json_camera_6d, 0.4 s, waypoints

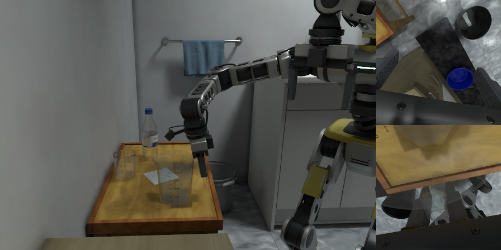R 48 146 975, 17 93 31, -5 -31 95, 22. L 294 -60 700, 0 95 31, 74 21 -64, 110. Camera 539, 0 -95 -31
{"right": {"position": [0.048, 0.146, 0.975], "rotation": [-0.983, 0.181, 0.007, -0.050, -0.306, 0.951], "gripper": 0.022}, "left": {"position": [0.294, -0.060, 0.700], "rotation": [0.676, -0.230, 0.700, 0.737, 0.209, -0.643], "gripper": 0.110}}

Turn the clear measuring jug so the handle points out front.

{"right": {"position": [0.048, 0.146, 0.975], "rotation": [-0.983, 0.184, 0.008, -0.049, -0.304, 0.951], "gripper": 0.046}, "left": {"position": [0.294, -0.060, 0.700], "rotation": [0.676, -0.230, 0.700, 0.737, 0.209, -0.643], "gripper": 0.110}}
